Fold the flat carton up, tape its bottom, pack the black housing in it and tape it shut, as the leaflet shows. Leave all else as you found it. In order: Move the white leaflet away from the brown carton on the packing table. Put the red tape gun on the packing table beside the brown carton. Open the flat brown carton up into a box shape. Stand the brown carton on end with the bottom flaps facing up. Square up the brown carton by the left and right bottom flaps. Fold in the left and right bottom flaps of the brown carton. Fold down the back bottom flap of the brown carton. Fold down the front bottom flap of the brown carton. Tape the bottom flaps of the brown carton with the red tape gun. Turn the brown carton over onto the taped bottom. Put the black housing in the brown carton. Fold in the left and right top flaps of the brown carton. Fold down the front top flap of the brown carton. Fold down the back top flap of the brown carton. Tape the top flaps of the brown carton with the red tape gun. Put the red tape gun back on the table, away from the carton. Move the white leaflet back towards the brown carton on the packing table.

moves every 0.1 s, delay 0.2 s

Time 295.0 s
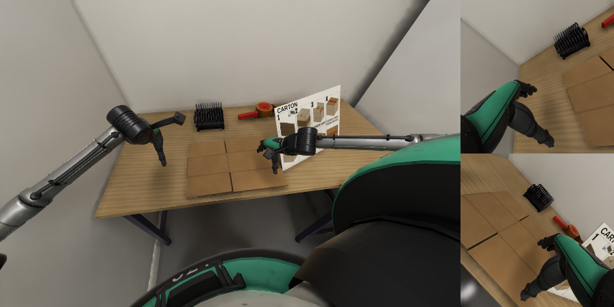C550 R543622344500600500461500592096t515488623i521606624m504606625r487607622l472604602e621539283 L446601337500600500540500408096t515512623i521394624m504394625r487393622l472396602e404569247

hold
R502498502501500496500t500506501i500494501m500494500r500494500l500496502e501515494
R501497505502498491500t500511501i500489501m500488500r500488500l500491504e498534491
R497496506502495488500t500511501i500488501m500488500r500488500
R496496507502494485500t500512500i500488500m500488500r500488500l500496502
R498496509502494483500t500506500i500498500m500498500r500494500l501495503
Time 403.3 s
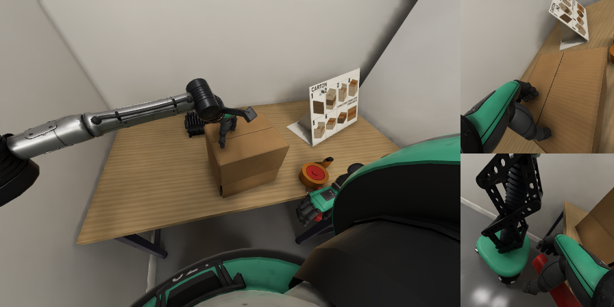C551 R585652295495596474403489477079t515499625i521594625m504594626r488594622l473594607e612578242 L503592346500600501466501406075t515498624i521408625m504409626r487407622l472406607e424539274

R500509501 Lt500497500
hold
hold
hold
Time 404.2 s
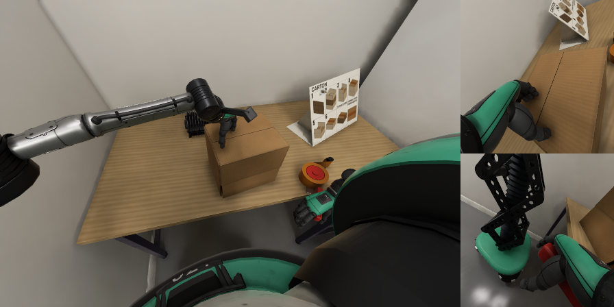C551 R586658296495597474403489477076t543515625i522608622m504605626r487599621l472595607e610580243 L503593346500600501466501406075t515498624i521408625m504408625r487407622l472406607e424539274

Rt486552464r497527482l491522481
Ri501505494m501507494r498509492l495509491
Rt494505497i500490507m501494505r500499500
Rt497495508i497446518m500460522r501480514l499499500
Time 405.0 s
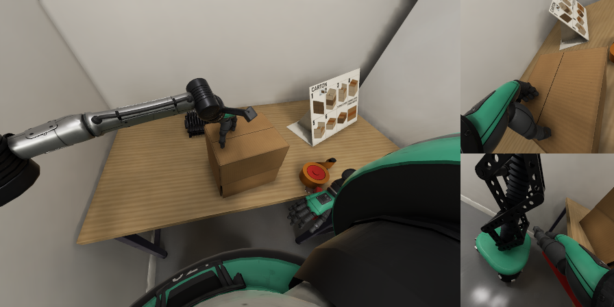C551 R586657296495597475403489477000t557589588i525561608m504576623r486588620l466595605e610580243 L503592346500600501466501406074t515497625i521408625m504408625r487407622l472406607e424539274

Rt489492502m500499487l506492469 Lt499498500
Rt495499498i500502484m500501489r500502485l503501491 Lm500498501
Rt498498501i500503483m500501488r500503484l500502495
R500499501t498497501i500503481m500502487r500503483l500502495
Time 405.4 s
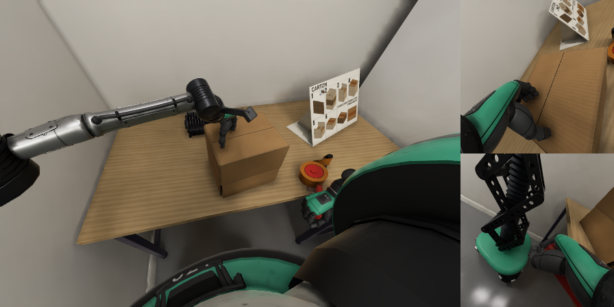C551 R586658296495596474403489477000t535567602i520540579m505538577r490535573l477537559e610580243 L503592346500600501466501406075t515498624i521408625m504409625r487407622l472406607e424539274

R500483502t499498501i500504480m500502486r500504482l502501496 Lt499499500
R500462502t500500499i501505479m500503484r499505481l502500499
R500448503m500504484r499506480
R501444503501500500500m499506483r499506481 Lm499497500
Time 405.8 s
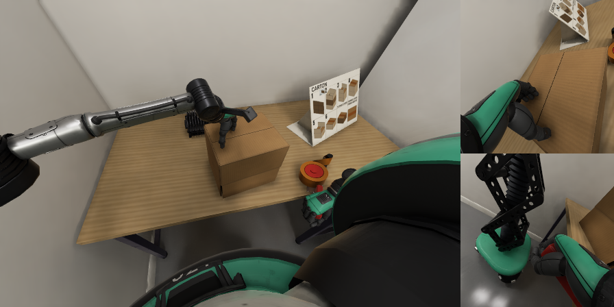C551 R586651296495596473403488477000t535564602i520538576m506537575r490536571l477538554e612578241 L503592346500600501466501406075t515498624i521408625m504409625r487407622l472406607e424539274

R500445508501504504500i500506480m499507483r499506480
R497447515501509510500t498502499m499507482 Lm499497500
R494449519500512513500t498503499i500506480m499506482r500506479e500500500
R492449521500512513500i500506480e507492502 Lm500497501
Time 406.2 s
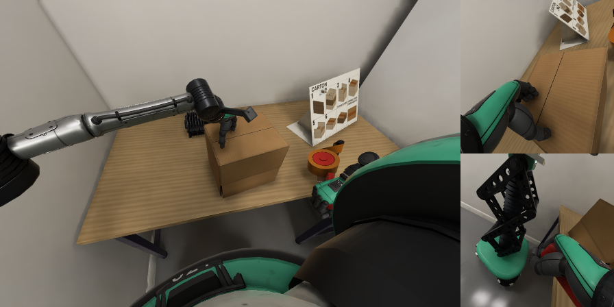C551 R586631298490596473403484481000t536564602i520538576m506536574r490536570l477538554e614574239 L503593346500600501466501406075t515498624i521408625m504408625r487407622l472406607e424539274

R490449523501512512500t498504499i500505479r500506478e508491504
R488449525501512512500m499506481e503497505
R488450526501513512500t497505498i500506479r500507477e499503506
R488452526502514511500t497505497i500506479e498504506
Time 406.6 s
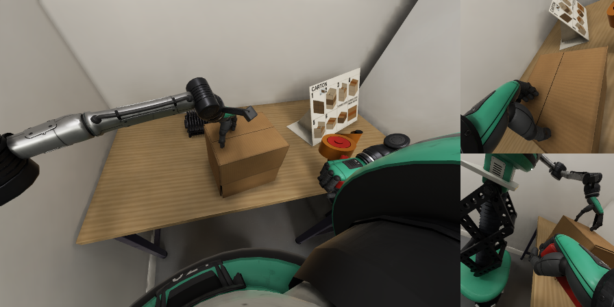C551 R581609306467591475406465498000t536563603i520537575m506536574r490535570l477538554e616571241 L503592346500600501466501406075t515498624i521408625m504408625r487407622l472406607e424539274

R488453525502514510500t497506496m498507480r500507476
R488452525502514511500i500506478 Lm500496501
R489452526502514511500t497507496m498507480
R490453528502515511500t497507496i500506478r499507478
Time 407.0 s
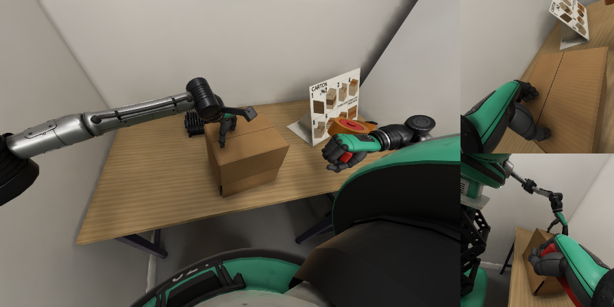C551 R575589317448583483415450516000t535563603i520537575m505535574r491534570l477538554e615574244 L503592346500600501466501406075t515498624i521408625m504409625r487407622l472406607e424539274

R490456529503516510500m499507479r499507476
R490460528503516510500t497507495r499508478
R490463527503516510500t497508495m499507479r500507477
R489466526503516510500t497508495i500506478m499507479r500508478
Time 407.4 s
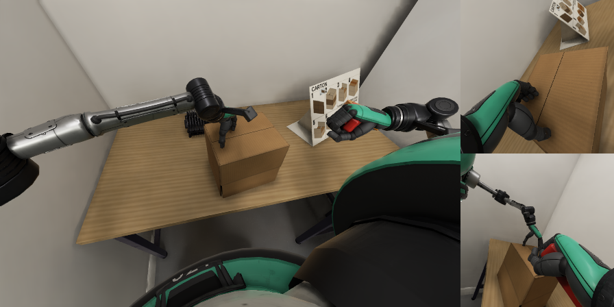C551 R570569328432573497431436533000t535563603i520536575m505534573r490534570l477538554e613577248 L503592346500600501466501406075t515498624i521408625m504409625r487407622l472406607e424539274

R489468526504516510500t497508495r500507477
R489469525504516510500r500508478
R489471525504516510500t497509495m499507478r500507477
R490474524503516509500r499508478e496504502
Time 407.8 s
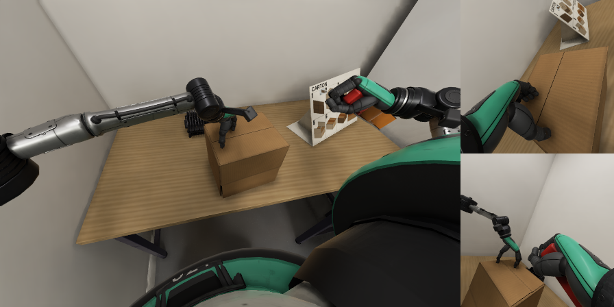C551 R566554340421560515452425545000t535564602i520536574m505534573r491534570l477538554e611580250 L503592346500600501467501406075t515498624i521408625m504408625r487407622l472406607e424539274

R491476523503515509500t497509494r500508477e497503501 Lm499495501
R492478522504515510500m499507478r499508478e496504501
R492480522504516510500r500508477
R493483522504516509500t497509494r500508478
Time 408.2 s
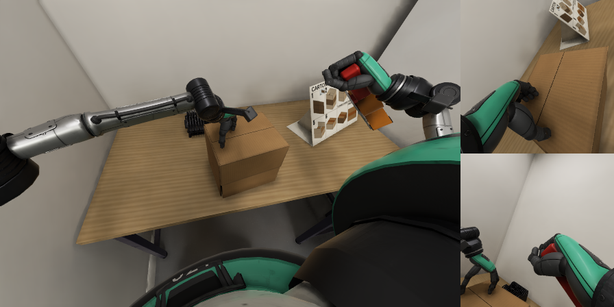C551 R562543350417545534475417550000t535564602i520536574m505534573r491534570l477538554e608583251 L503592346500600501466501406075t515498624i521408625m504408625r487407622l472406607e424539274

R493484521504516509500i500506478r500508477
R493486520504516510500t496510494r499508478
R494487519504516510500r499508477 Lt500500501
R495489519504515510500r499508478
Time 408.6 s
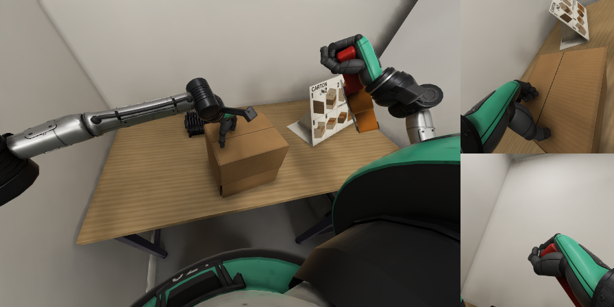C551 R559535359421529554501413549000t535564602i520536574m505534573r491534569l477538554e606585251 L503592346500600501466501406075t515498624i521408625m504408625r487407622l472406607e424539274

R496491518504515510500m499507478r500508477
R497492518504515510500t497510493r500508478
R497493516505515510500e523474509
R497495515505514510500e513484515 Lt500500499m500496500
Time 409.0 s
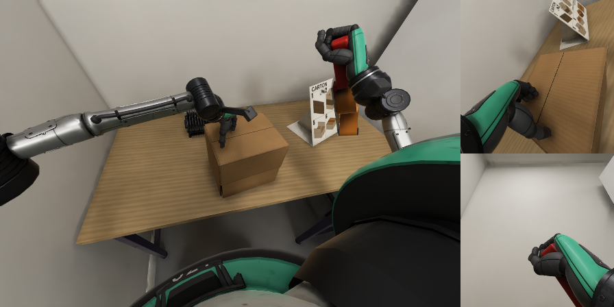C551 R558529367430512571527413541000t535564602i519536574m505534573r491533569l477538554e610581253 L503592346500600501466501406075t515497625i521408625m504408626r487407622l472406607e424539274

R498498516504515510500t497511493i501506478r500508477e503494519 Lt500501499
R498498516504515511500t498511493
R499497516504514511500r499508478
R500496515504514511500
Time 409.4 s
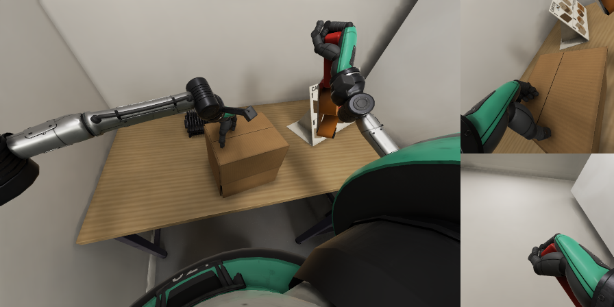C551 R557526373446495584549417527000t535565602i520536574m505533573r491533569l477538554e611579261 L503592346500600501466501406075t515498624i521408625m504408625r487407622l472406607e424539274

R501496514504514511500
R501497513504514511500
R501497513505513511500
R500497512505513511500t498511493
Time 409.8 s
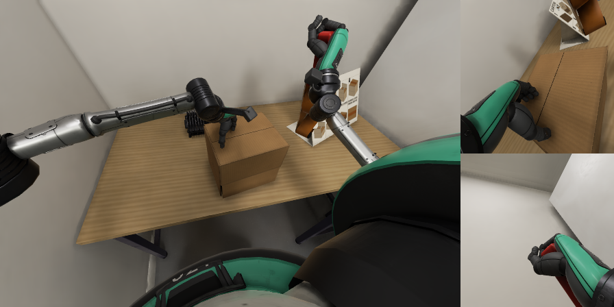C551 R558524379466481592567427510000t536565602i520536574m505533573r491533569l477538554e602585271 L503592346500600501466501406075t515498624i521408625m504408625r487407622l472406607e424539274

R500497509503509508500
hold
Rt497511492
Lm500497501
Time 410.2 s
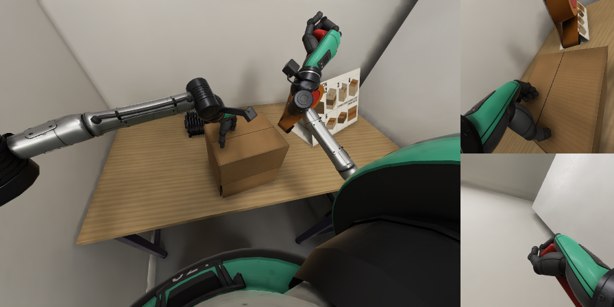C551 R560523383483471594577437494000t537565602i520536574m505533573r491533569l477538554e593589278 L503592346500600501466501406075t515498624i521408625m504408625r487407622l472406607e425539274

hold
R499500501m500508478
R498501501
R492513498501503498500i500506478
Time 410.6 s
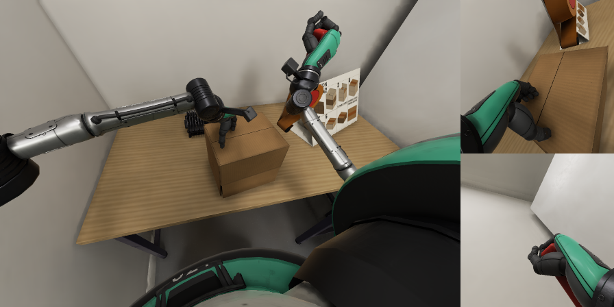C551 R560523383483471594577437495000t537565601i520536574m505533573r491533569l477538554e593589278 L503592346500600501466501406075t515498624i521408625m504408625r487407622l472406607e424539274

R483527495503507496500t497510493
R479526494503507496500
R480514496501504498500 Lm499496501
R483505496
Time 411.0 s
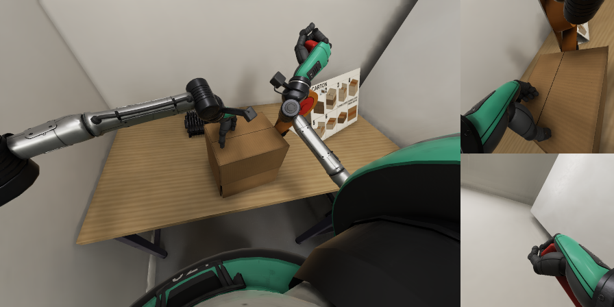C551 R554531381489469594574434487000t537566601i520536574m506533573r491533569l477538554e589592277 L503592346500600501466501406076t515498624i521408625m504408625r487407622l472406607e424539274

R485502496
R490501497t497510494
R495501499499500501500
Rm499508479
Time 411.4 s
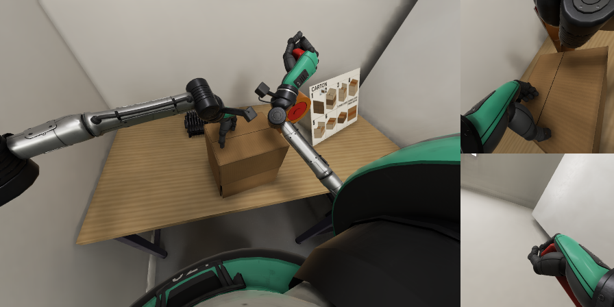C551 R549532379489468594572433485000t537565601i519536574m506533573r491533569l477538554e586593277 L503592346500600501466501406076t515499624i521408625m504408625r487407622l472406607e424539274

R498500501
Rr500509478 Lt499499501m500496502
R499499499
R499498498i501507478
R503495499497500505500
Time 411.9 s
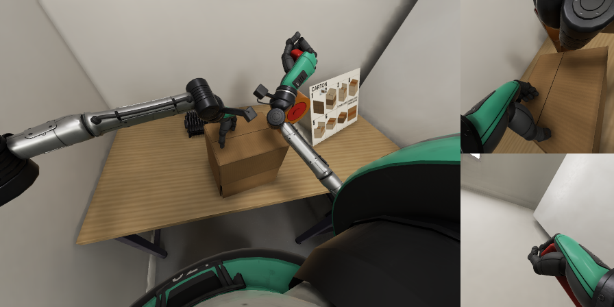C551 R549533379489467594572432485000t537565601i519536574m505533573r491533569l477538554e587593277 L503592346500600501466501406075t515499625i521408625m504409626r487407622l472406607e424539274

R508493502496500507500e497501501 Lm500495500
R511492505496500508500m500508479
R512492507496500509500
R513491507496500509500 Lt500499499
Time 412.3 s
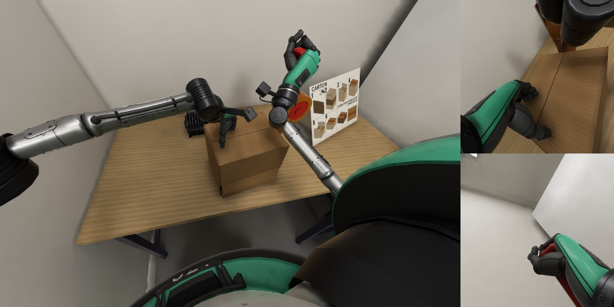C551 R551531379489468594574434486000t537565602i520536574m505533573r491533569l477538554e588592277 L503592346500600501466501406075t515498625i521408625m504408626r487407622l472406607e424539274

R512491506496500509500t497510493
R513492505496501509500
R513492505496501509500
R514491506496500509500
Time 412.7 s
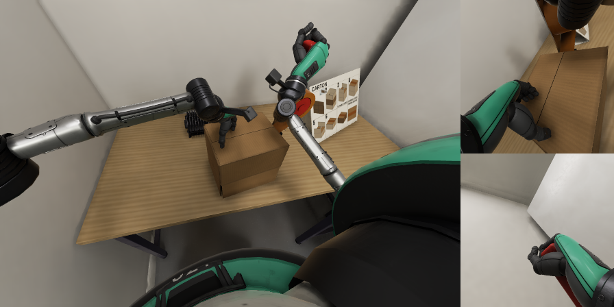C551 R557527381492470595579440488000t537565601i520535574m506533573r491533569l477538554e587593278 L503592346500600501466501406076t515498624i521408625m504408625r487407622l472406607e424539274

R513491505496500509500t497510494
R504489502
R492487498497501505500t497509494
R484491496 Lt500498501
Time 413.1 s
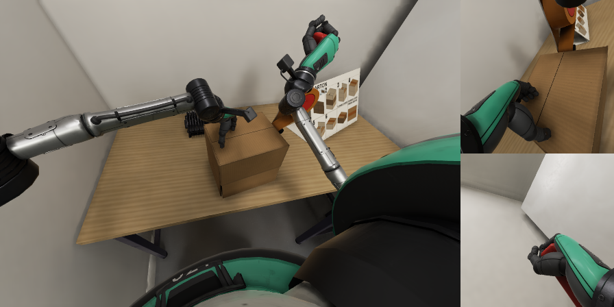C551 R563524383494472596583446490000t537565601i520535574m506533573r491533569l477538554e585593279 L503592346500600501466501406076t515499624i521408625m504408625r487407622l472406607e424539274

R482499495
R483504495i501507478
R484507496t497509495r500508478
R484508497m499508479e488505502 Lm500497500
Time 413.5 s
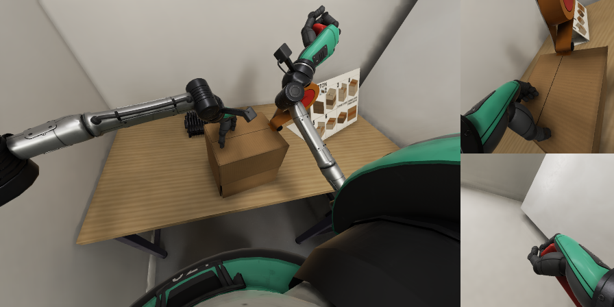C551 R558520381494472596583445489000t537565601i520535574m506533573r491534570l477538554e583593281 L503592346500600501467501406075t515498624i521408625m504408625r487407622l472406607e424539274

R485507497
R488508499r500507476
hold
R496508503497500507500i500507479 Lm500498501
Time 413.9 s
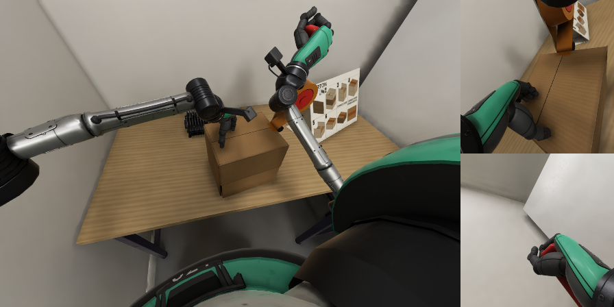C551 R553521379494472596582443489000t537564602i520535573m506533573r490535570l477538554e582593282 L503592346500600501467500406075t515498625i521408625m504407625r487407622l472406607e424539275

Lt501500500
Rm499508480r500507477
R496507502r500507476
R496506502 Lm500498501
R497504502r501507476
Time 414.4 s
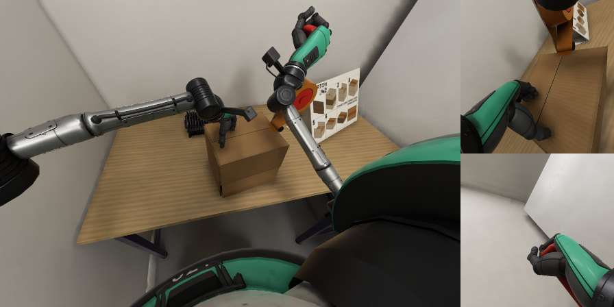C551 R552521379493473596582443489000t537564602i520535573m505533573r490535570l477538554e582593282 L503592346500600501466501406075t515498624i521408625m504407625r487407622l472406607e424539275

R497502502
Lm500498501
hold
hold
